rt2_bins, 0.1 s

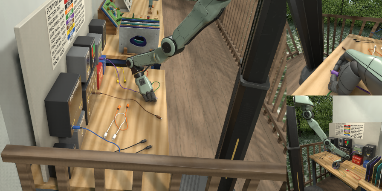R 361 -173 -2, -44 -19 -88, -40 92 0, 4, tips 23 39 129, 24 71 131, 8 52 89, -13 48 80. Base. Camera 80 1264 964, 20 -82 -54, -96 -28 6

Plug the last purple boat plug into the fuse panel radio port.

0 128 128 128 128 128 128 255 128 130 128 129 126 128 128 128 127 128 128 128 128 128 128
